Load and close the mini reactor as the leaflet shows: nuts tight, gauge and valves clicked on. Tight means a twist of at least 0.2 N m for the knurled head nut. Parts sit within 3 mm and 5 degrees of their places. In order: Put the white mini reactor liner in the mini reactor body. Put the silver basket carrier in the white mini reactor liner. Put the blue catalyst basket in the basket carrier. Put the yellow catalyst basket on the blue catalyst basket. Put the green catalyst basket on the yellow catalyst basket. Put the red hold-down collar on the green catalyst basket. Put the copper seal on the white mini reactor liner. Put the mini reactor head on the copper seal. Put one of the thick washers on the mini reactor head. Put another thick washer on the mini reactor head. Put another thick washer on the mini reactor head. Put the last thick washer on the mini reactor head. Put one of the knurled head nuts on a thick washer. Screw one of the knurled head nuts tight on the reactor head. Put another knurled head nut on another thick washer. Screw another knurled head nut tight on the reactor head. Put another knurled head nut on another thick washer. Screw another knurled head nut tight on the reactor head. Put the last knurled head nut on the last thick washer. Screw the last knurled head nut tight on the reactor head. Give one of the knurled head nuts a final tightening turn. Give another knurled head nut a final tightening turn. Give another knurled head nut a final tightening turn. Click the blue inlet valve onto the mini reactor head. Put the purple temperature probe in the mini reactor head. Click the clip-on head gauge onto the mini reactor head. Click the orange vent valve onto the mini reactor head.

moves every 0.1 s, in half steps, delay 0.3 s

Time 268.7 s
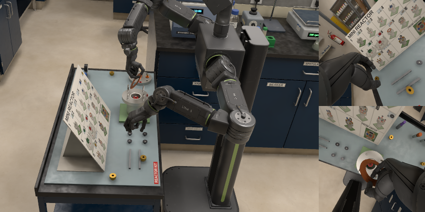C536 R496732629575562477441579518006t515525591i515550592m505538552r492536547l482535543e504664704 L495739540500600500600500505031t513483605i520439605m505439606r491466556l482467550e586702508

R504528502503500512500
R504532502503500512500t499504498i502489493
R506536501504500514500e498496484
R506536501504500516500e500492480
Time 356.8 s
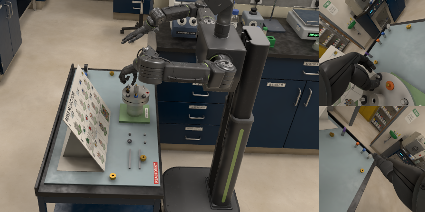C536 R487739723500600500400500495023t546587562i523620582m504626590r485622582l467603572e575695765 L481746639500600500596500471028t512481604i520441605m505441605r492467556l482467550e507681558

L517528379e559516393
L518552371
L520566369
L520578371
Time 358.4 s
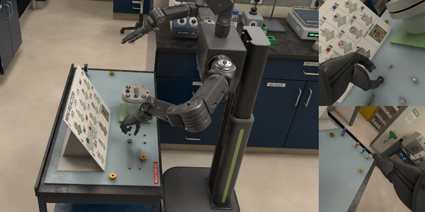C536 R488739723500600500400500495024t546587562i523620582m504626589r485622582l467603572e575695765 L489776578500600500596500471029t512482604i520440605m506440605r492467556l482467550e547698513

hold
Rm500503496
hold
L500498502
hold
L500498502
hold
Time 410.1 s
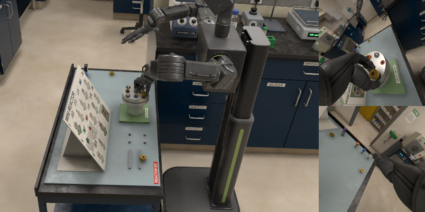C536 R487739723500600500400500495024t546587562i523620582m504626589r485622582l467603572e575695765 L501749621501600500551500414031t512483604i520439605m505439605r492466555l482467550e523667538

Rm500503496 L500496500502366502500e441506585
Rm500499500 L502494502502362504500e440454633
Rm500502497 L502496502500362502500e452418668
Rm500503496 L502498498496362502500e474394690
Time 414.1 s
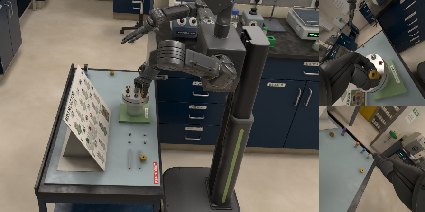C536 R487740723500600500400500495024t546587562i523620582m504626589r485622582l467603572e575695765 L500750622500600500528500404019t512479604i520447605m505448605r491465547l482465543e523658545

Rm500499500 L504500496502612498500
Rm500503496 L504500496502626498500e459586529
L504500496502636498500t499483496i498512496m499506498r500499500e447558564
L504498496502616498500t500492498i499506498m500503499e453526567
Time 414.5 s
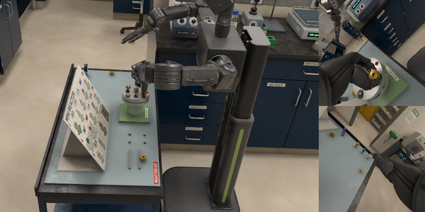C536 R488739723500600500400500495023t546587562i523620582m504626589r485622582l467603572e575695765 L500750622499600499487499401019t514479604i520447605m505449605r491465547l482465543e521674537

Rm500503496 L504498498502578498500t500501500i500501500m500501500r500501500
L502498498500516498500t501502500i500499500m501500500r500501500
Rm500499500 L502500498500450500500t500502500i500499500m500499500e518482476
Rm500503497 L502500496498402500500t500502500i500499500m500498500
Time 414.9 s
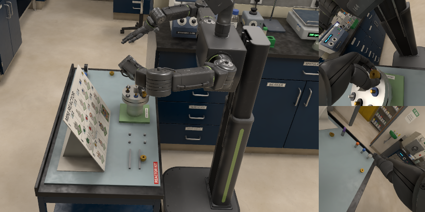C536 R488740723500600500400500495024t546587562i523620582m504626589r485622582l467603572e575695765 L501750622500600500428500431019t514479604i520446606m505447605r492464547l482465543e514686543

L502500496500374500500t500503500i500498500m500498500
L502496498500372500500t499503500i500494499m500493499r500500502l500502502e546428459
Rm500500499 L502496502502384500500t499501500i500493499m500493499r500501503l500501502
Rm500500499 L502496504502398500500i500495499m500494499r500501506l500501505e524364540
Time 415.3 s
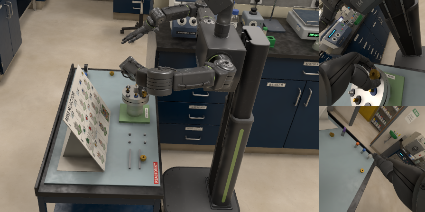C536 R487739723500600500400500495024t546587562i523620582m504626589r485622582l467603572e575695765 L500750622500600499447499415025t514481604i520444606m505445606r492465547l482465543e515684541

Rm500500499 L502496502504414502500i500499500m500499500l500500503e519348578
Rm500503496 L506496497502432500500e515388567
Rm500503496 L508494497504448498500t499499500i500502500r500500502l500500501
L508496497504458498500i500501500r500500502l500500501
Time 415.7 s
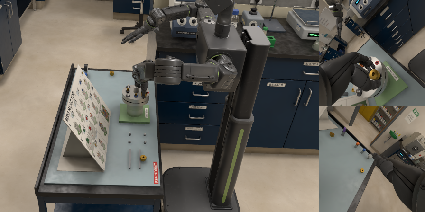C536 R488739723500600500400500495023t546587562i523620582m504626589r485622582l467603572e575695765 L500750622500600499508499400033t513483604i520437605m505437605r492466552l482466547e521670538

L502498496502460500500l501501502
L498498496502460502500l501501502
L498498498500460502500
L500498500500450500500
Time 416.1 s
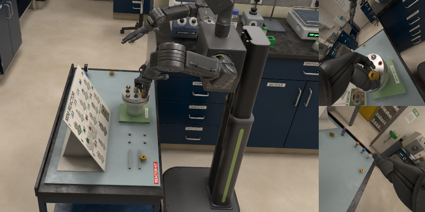C536 R488739723500600500400500495024t546587562i523620582m504626589r485622582l467603572e575695765 L501750622501600500537499407031t513482604i520439605m505438605r492466555l481466548e523660543

L500500500500424500500
L498500498500394500500m499499501
L496500498500372502500e446534558
L500498500500364502500e437490605
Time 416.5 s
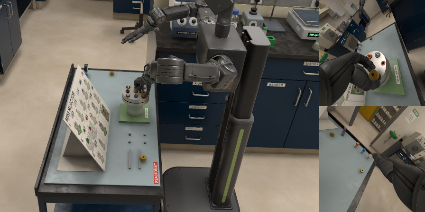C536 R488739723500600500400500495024t546587562i523620582m504626589r485622582l467603572e575695765 L501749622501600500558499418030t513482604i520439605m506440605r492466555l482467550e523669537

Rm500499500 L504496502500362502500e442440647
Rm500503496 L504496500498362502500e459406677
L502498496498360502500m500499500e482392689
L501500494496360502500e509394690
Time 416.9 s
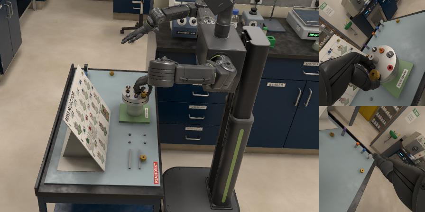C536 R487739723500600500400500495024t546587562i523620582m504626589r485622582l467603572e575695765 L500750622502600500596498472031t513482604i520439605m505439605r492466555l482467550e516676543

Rm500503496 L501498494496360502500e525412672
Rm500499500 L502496496498358502500t500497501i500503501m500505500e518454631
Rm500502497 L504496498498358502500t500496501i500504501e508488592
Rm500503496 L504498498498372500500t500496500i500505500m500506500e506496570
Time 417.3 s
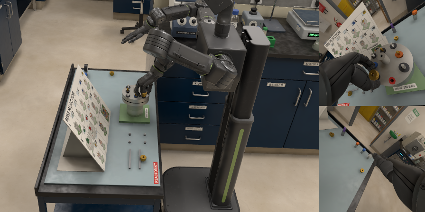C536 R487740723500600500400500495024t546587562i523620582m504626589r485622582l467603572e575695765 L500750622502600501589498546031t513482604i520439605m505439605r492466555l482467550e511660571

L504500498500412500500t500499500i500507500m500506500
L502498500500452500500i500507500m500506500
Rm500503496 Li500506500m500501500
Lt501494499i499503499m500504498
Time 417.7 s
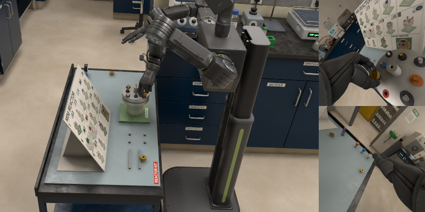C536 R488739723500600500400500495023t546587562i523620582m504626590r485622582l467603572e575695765 L501750621500600500534500594024t512480605i520443606m505445606r492466555l482467550e513655589

Lt501487497i499505498m499507497r500500498l500500499
Lt502481494i498508496m499510495l500500498
Lt502481494i498510496m499511495r500500497l501500498
L502498500500502500500l501500498
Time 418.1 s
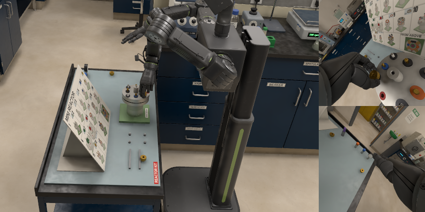C536 R487739723500600500400500495023t546587562i523620582m504626589r485622582l467603572e575695765 L500749621500600500520500598021t512479605i520447606m506445606r492466555l482467550e514654592

L504498498500532500500t501483495r500500498l501500498e494508483
L504498498500572500500r500500498l500500498e494504466
L502498498502610500500r500500498l500500498e508484465
L502498500502630500500
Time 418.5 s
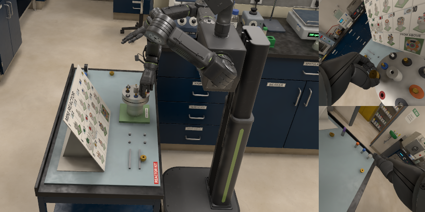C536 R487739723500600500400500495024t546587562i523620582m504626589r485622582l467603572e575695765 L500750621500600500521500598019t513477604i520447605m504445606r492466552l483467547e514654592

L502498500500636500500r500500498l500500498
Rm500499500 L504498500500638500500e504496411
Rm500503496 L504500500500640500500e496528368
L504498500502640502500t498482494r500499499l500499499
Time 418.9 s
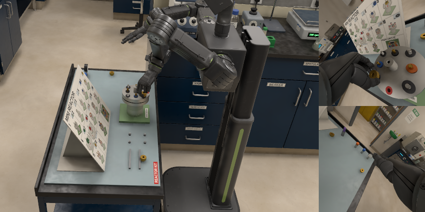C536 R488739723500600500400500495024t546587562i523620582m504626589r485622582l467603572e575695765 L500750621501600500571499571018t514478604i520448605m504447605r492467550l482467545e514653587

L504498498502640502500e514548335
Rm500503496 L506498497502638502500e525570326
L506500497502638502500e535586327
Rm500499500 L504500496502638502500t499483495i499508498r499499499l500499500e543578357
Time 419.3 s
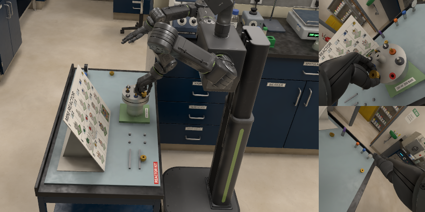C536 R487739723500600500400500495024t546587562i523620582m504626589r485622582l467603572e575695765 L500750622501600500600499502018t514478604i520448605m504447605r492466548l482467544e515654570

Rm500503497 L502498496502618502500e538548401
L502498496504590502500e525524451
L500498498504564502500
Rm500500499 L500500498504550500500
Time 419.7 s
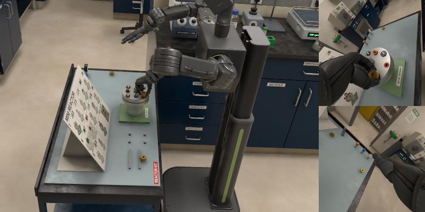C536 R487739723500600500400500495023t546587562i523620582m504625591r485622582l467603572e575695765 L501750622502600498574498432018t512477604i520447605m504446605r492465548l482466543e519664544

Rm500500499 L502500498502546500500
Rm500500499 L502500496502544500500e500434556
Rm500503496 L498500498500546502500e496484517
Rm500503496 L498500500500558502500
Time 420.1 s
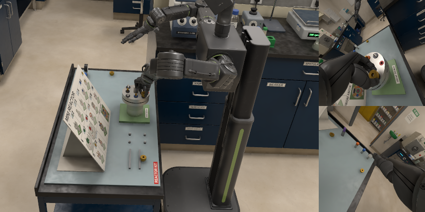C536 R488739723500600500400500495024t546587562i523620582m504627589r485622582l467603572e575695765 L501750622501600500543499410018t512477604i520448605m504446605r491465548l482465543e523665539

L500500498500574502500
L500498496502590498500t497482494r500499499
L500498496502608498500
L502498496504624498500
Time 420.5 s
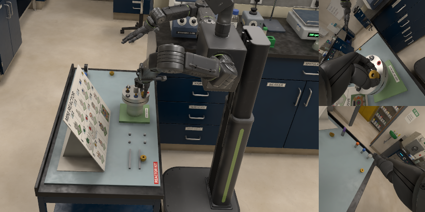C536 R488739723500600500400500495024t546587562i523620582m504626589r485622582l467603572e575695765 L501750622499600499516499401018t513478605i520448605m504447605r491465548l482465543e522661543

L502498498504634498500e453574547
L502498498504626498500t498489497i499506498m500506498e449538570
L500498498502590498500t500497500i500501500m500502500
Lt500501500i500499500m500499500
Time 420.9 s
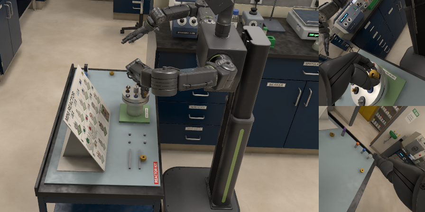C536 R488739723500600500400500495024t546587562i523620582m504626589r485622582l467603572e575695765 L501750622499600499459498409018t513477604i520448605m504446605r491464547l482465543e518681537

Rm500499500 L502498500t499502500i500499500
Rm500503496 Lt499502500i500499500m500498500
Lt499502500i500498500m500497500
Lt499505500i499492500m500494500r500500501l500500501
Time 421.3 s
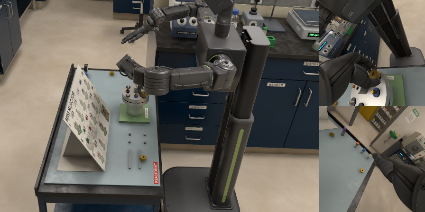C536 R487740723500600500400500495023t546587562i523620582m504626589r485622582l467603572e575695765 L501750622500600500422500438021t514479605i521446606m504445606r491464547l482465543e512686546

Rm500503496 Li499493500r500503503l500501503
Lt499502500m501497500r500502505
Rm500499500 Lt499499500r500501503l501501504
Rm500503497 Lr500500502
